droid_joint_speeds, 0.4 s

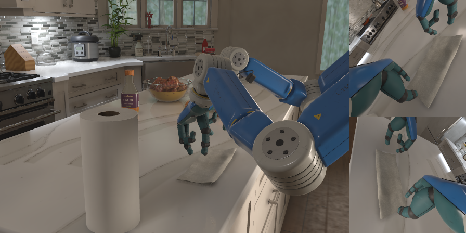R joints 33 23 -22 102 40 -97 -2, 546 -100 80, -19 -16 -97, 72 65 -25, 19, tips 15 23 124, 15 71 125, 7 44 74. L joints 36 33 -33 107 39 -93 30, 541 104 79, -23 8 -97, -91 33 24, 18, tips 15 -24 124, 15 -70 125, 6 -44 74. Torso joints 726. Base. Camera 246 941 402, 38 -89 -25, -92 -40 1

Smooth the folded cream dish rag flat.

[-0.04, 0.01, 0.00, 0.03, 0.01, 0.03, -0.04, 0.81, 0.000, 0.000, 0.000, 0.000, 0.000, 0.000, 0.000, 0.000, 0.000, -0.04, 0.01, -0.01, 0.04, -0.04, 0.02, 0.02, 0.80, 0.000, 0.000, 0.000, 0.000, 0.000, 0.000, 0.000, 0.000, 0.000, 0.000, 0.000, 0.000, 0.000]
